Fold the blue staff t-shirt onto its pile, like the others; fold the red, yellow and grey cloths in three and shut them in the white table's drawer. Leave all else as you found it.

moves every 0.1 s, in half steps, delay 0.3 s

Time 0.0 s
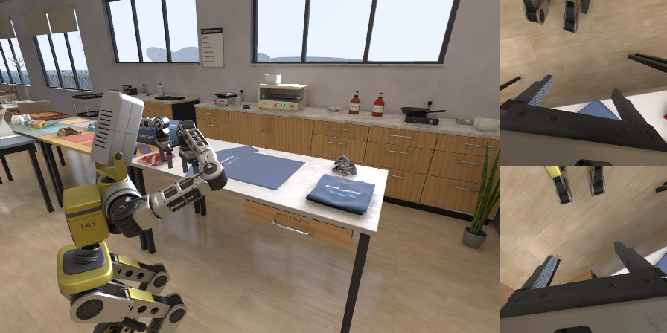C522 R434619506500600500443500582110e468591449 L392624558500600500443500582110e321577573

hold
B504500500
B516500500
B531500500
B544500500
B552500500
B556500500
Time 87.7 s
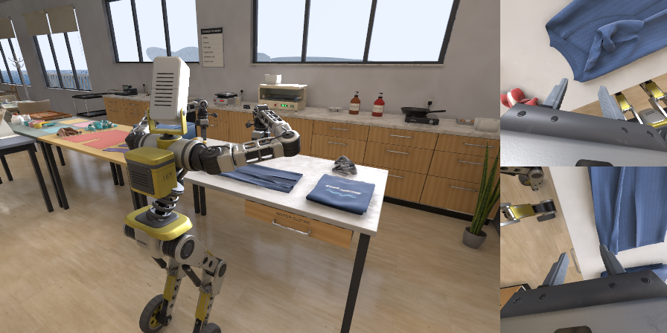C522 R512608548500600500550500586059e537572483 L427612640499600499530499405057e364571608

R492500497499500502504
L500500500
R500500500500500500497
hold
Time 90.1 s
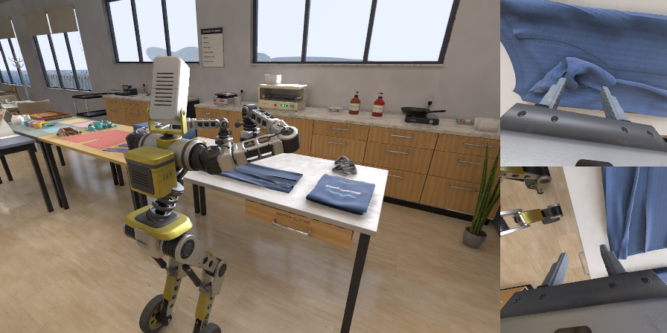C522 R501607545500600500551500586060e537570485 L461641630499600500581500441064e393583606

L500532500
L498530499
L500528500
L500526500
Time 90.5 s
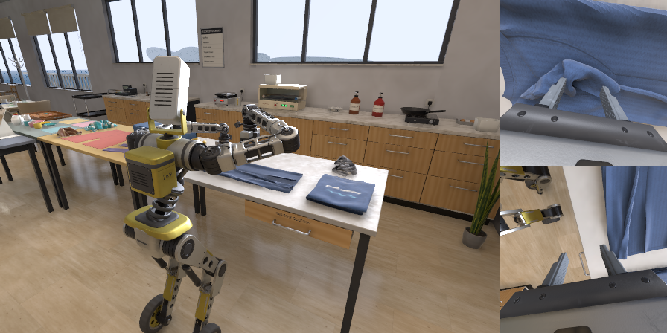C522 R501607545500600500551500586060e537570485 L461649630500600500581500442064e393587606

L500520500
L500512500
L500508500
L500504500500498500500
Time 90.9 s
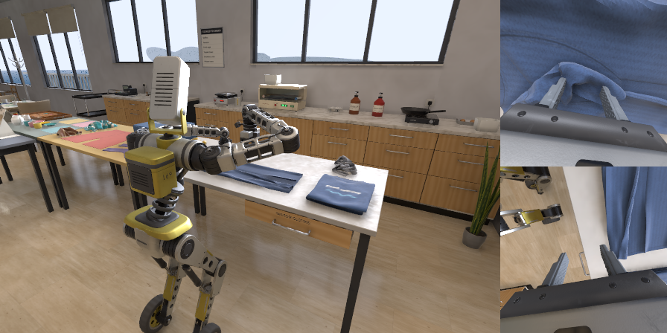C522 R501607545500600500551500586060e537570485 L461655630500600500581500442064e394590606

hold
hold
hold
hold
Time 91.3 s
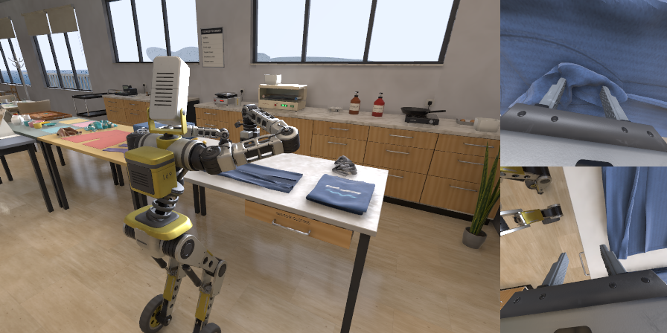C522 R501607545500600500551500586060e537570485 L461657630500600500582500442064e394591606

L498492499
L496480499
L496466501
L494456500
L494454500
L493454502
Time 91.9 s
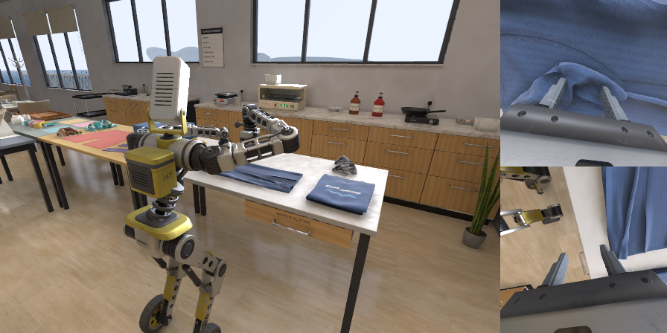C522 R501607545500600500551500586060e537570485 L460655630499600500582501442064e393590606

L494456500
L496462501
L496472501
L497480501
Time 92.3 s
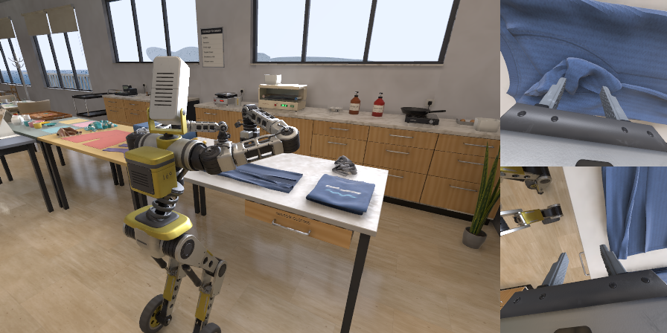C522 R501607545500600500551500586060e537570485 L459645630500600500582500443064e391585607

L498490499
hold
L500500500
hold
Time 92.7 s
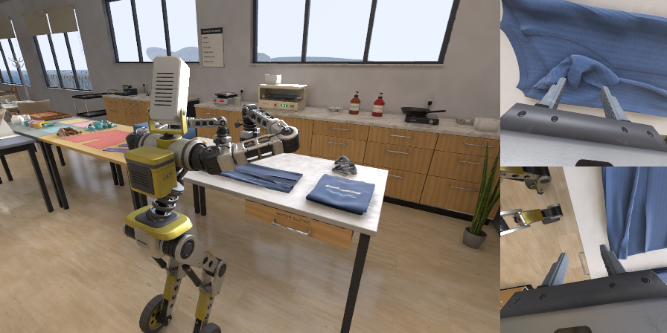C522 R501607545500600500551500586060e537570485 L458638630500600500582500443064e390582607

L499500497502500501497
L493504485508500496500e471490505
L482510473514498490492e445486510
L472516460522496486500
L469522455527496484492
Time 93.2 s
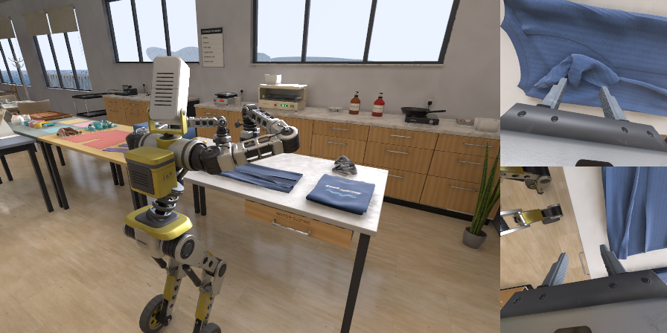C522 R501607545500600500551500586060e537570485 L458638630500600501582501443061e390581607

L477526462527496482500
L485530476525496483500
L492538487517496489500
L498546495
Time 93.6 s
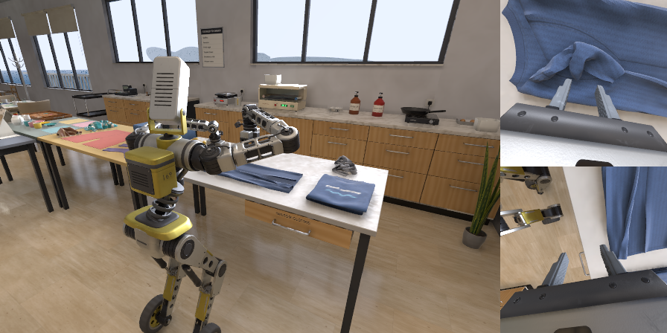C522 R501607545500600500551500586060e537570485 L452642621511598519583502445045e376579610

L500544500
L501536503
L506522508
L509512518
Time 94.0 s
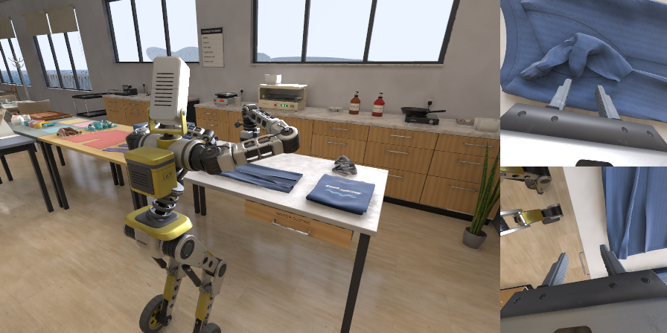C522 R501607545500600500551500586060e537570485 L450651619517594529585501447045e371582610

L515504531
L520502539
L521502541
L520502539
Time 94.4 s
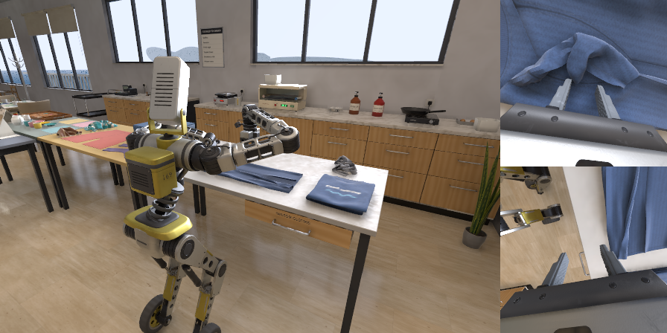C522 R501607545500600500551500586060e537570485 L452655622517594529585502447045e372585610

L519500536
L517498536
L517498536
L515500535
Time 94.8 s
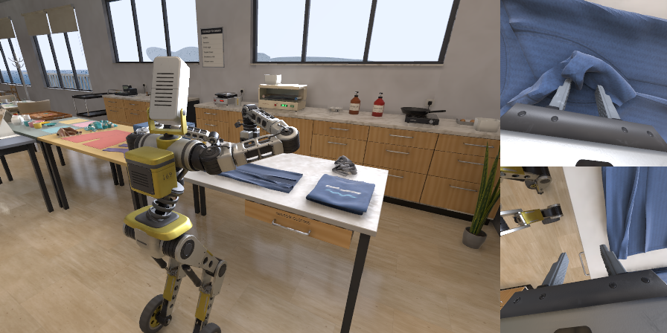C522 R501607545500600500551500586060e537570485 L456655631517594529585501447045e377587610

L515500535
L517498536
L516498538
L518500538
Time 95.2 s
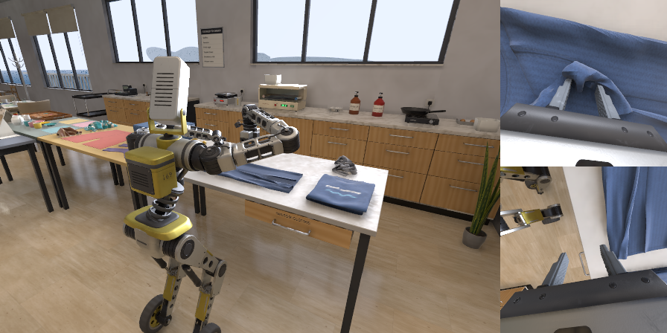C522 R501607545500600500551500586060e537570485 L460655639517594529585501447045e381588609

L520500541
L521498543
L518498540
L514498532
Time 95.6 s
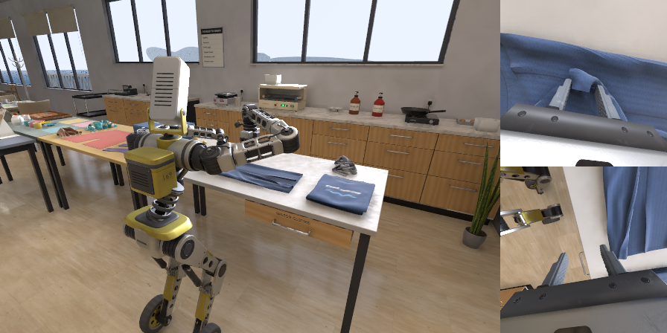C522 R501607545500600500551500586060e537570485 L464655647517594529585501447045e387590608

L511494523503500499500
L508486513505500498500
L506468508508500496500
L502450505508500496500
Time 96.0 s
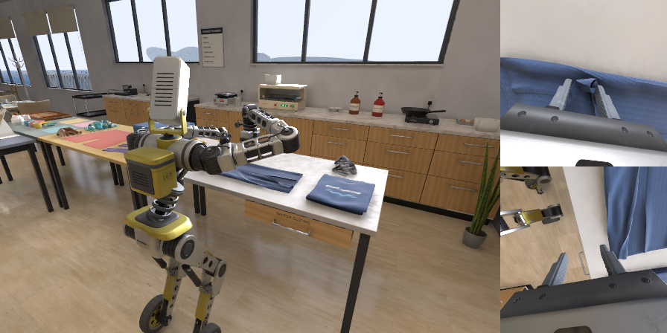C522 R501607545500600500551500586060e537570485 L468654655517594529585501447045e395592606

L501438503506500496500
L501434503506500496500
L501444503505500498500
L499460502
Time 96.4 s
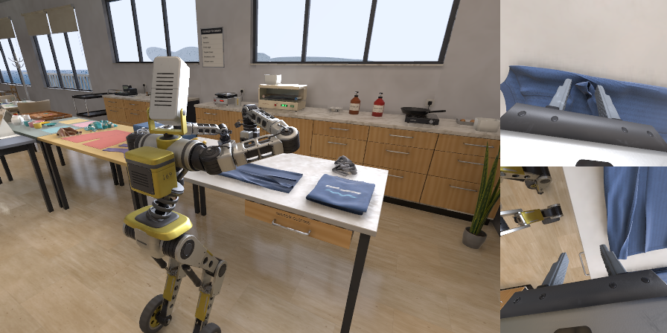C522 R501607545500600500551500586060e537570485 L469646657519592534585502447045e395589606

L500480500
hold
hold
hold
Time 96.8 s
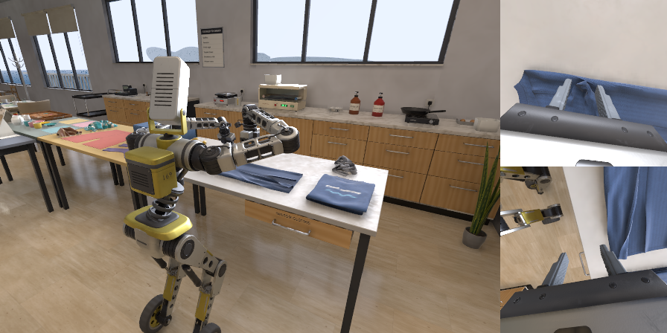C522 R501607545500600500551500586060e537570485 L469635657521591536585502447045e392583606

hold
hold
L500502500
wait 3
R493502502500508500500 L504498489
R486506504500518500503 L509496475497498503500
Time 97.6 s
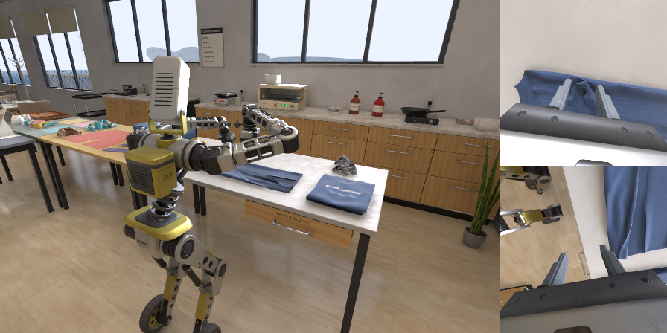C522 R501607545500600500551500586060e537570485 L469635657521591536585502447045e393583606

R477510505500526500500 L512492466492498504500
R473512505499532502494 L516490459490498503500
R472512507499534502500 L518490455490496505500e519484490
R472512507500536500500 L517490453490496505500
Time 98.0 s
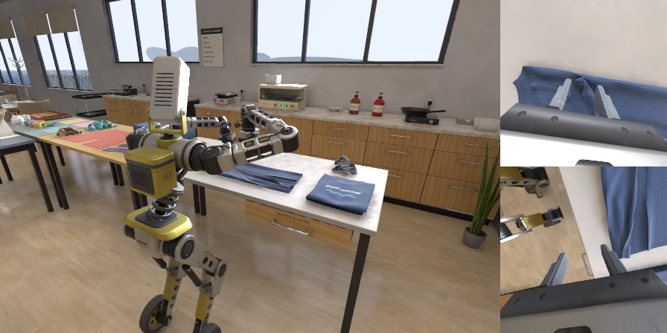C522 R498608545500600500558500581063e537569486 L470635653519592535585502448045e393582606

R470512506500536500500 L517490453492498506500
R470512506500534500497 L516490455490498505500
R472512507500534500500 L518490455490496505500
R472512507500534500500 L518490455490496505500
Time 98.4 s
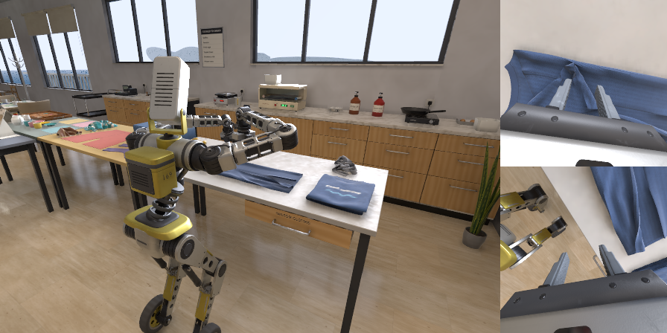C522 R492611547500600500578500563057e536568490 L474632643515595528586501449045e397579604

R472512507502534501500e490484518 L517490453490498505500
R472512507502536501497 L516490455492498504500
R470512506500536500507 L517490453492496504500
R470514506500534500500 L516490455490496505500
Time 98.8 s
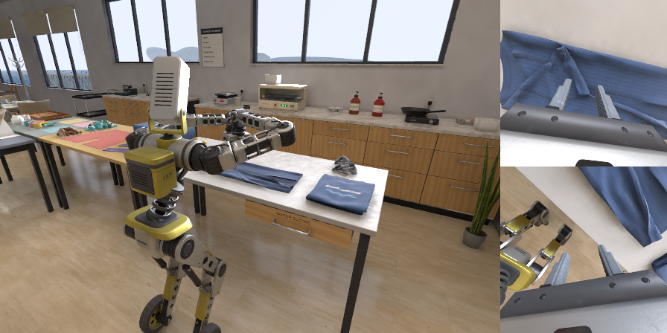C522 R486614548500600500592500540054e534566495 L478630633511597521587501451045e402578602

R472512507500534500500 L518490455490498505500
R472512507500534500497 L518488455490498505500
R472512507500536500507 L517488453490498505500
R470512506500536500500 L516490455490496505500
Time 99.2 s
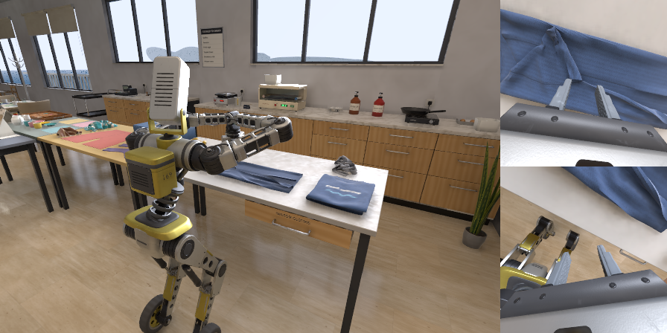C522 R479617550500600500599500514051e532563500 L481628623507599515589500454045e406576599

R470512506502534501500 L516490455490496505500
R472512507502534501505 L518490455492498504500
R475512506500532500500 L517490457492498504500
R476510507500528500500 L513492462492498504500
